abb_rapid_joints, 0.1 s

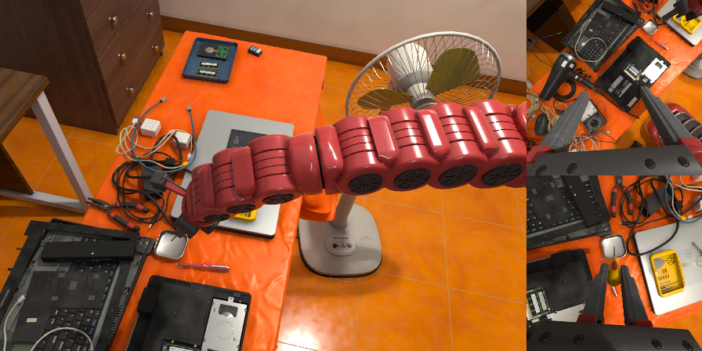R joints 29 32 -23 -5 -15 -20 -139, 780 -189 171, 34 -20 -92, -32 -94 8, 18. L joints 56 29 -33 12 12 -38 155, 711 160 399, 33 -29 -90, -65 -76 1, 80. Torso joints 725. Camera 595 193 902, 6 -60 -80, -98 -20 7
T_ROB_R: MoveAbsJ [28.8,31.7,-22.8,-4.5,-15.3,-20.0,-139.3], vmax, fine, tool0;
T_ROB_R: g_MoveTo 17.9;
T_ROB_L: MoveAbsJ [56.4,29.1,-32.7,11.7,12.3,-37.6,154.9], vmax, fine, tool0;
T_ROB_L: g_MoveTo 80.0;
Set_torso [725.0];

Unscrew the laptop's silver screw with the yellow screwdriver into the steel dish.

T_ROB_R: MoveAbsJ [28.5,31.7,-22.9,-5.3,-16.6,-18.9,-138.5], vmax, fine, tool0;
T_ROB_R: g_MoveTo 1.2;
